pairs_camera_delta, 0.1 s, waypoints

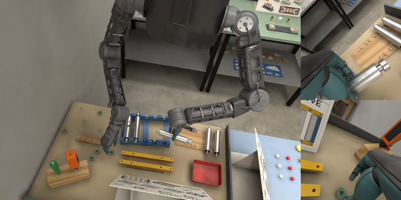R -207 257 1265, -6 62 78, -58 61 -54, 23, tips 15 21 124, 15 73 125, 7 43 74, -10 40 66. L 121 183 1208, -18 80 57, -28 51 -81, 26, tips 15 -27 124, 21 -68 125, 4 -68 125, -13 -68 121. Base. Camera 1211, 6 -63 -78

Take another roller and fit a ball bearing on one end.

R: position x=+0 y=+0 z=+0 rotation rx=+0.0 ry=+0.2 rz=-0.2 grip=+1 thumb thumb_x=+0 thumb_y=+0 thumb_z=+0 index index_x=+0 index_y=+0 index_z=+0 middle middle_x=+0 middle_y=+0 middle_z=+0 ring ring_x=+0 ring_y=+0 ring_z=+0 | L: position x=+1 y=+0 z=-1 rotation rx=-0.5 ry=+4.3 rz=+5.3 grip=-14 thumb thumb_x=+1 thumb_y=-21 thumb_z=-6 index index_x=-1 index_y=+13 index_z=-3 middle middle_x=+0 middle_y=+6 middle_z=-2 ring ring_x=+1 ring_y=+3 ring_z=+0 | base forward=+0 left=+0 turn_left=+0.0
